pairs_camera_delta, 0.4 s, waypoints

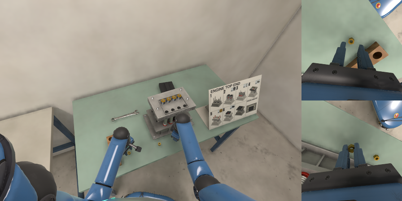R 163 239 916, 0 61 79, -55 66 -51, 16. L -140 302 865, 1 62 79, -60 63 -49, 32. Base. Camera 924, 0 -62 -79

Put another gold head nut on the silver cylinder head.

R: position x=+0 y=+0 z=+0 grip=-16 | L: position x=+2 y=+25 z=+34 rotation rx=+0.0 ry=+1.5 rz=+2.4 | base forward=+0 left=+0 turn_left=+0.0
